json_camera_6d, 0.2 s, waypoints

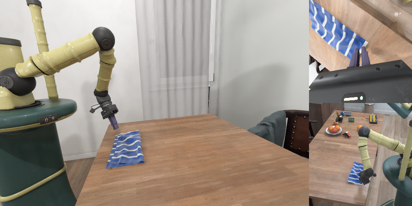R -223 138 794, 42 90 -11, -66 39 65, 8. Camera 339, -5 -98 -21
{"arm": {"position": [-0.223, 0.138, 0.794], "rotation": [-0.625, 0.198, -0.755, -0.658, 0.385, 0.646], "gripper": 0.008}}

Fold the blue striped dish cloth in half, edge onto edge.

{"arm": {"position": [-0.220, 0.137, 0.791], "rotation": [-0.625, 0.191, -0.757, -0.707, 0.273, 0.653], "gripper": 0.007}}
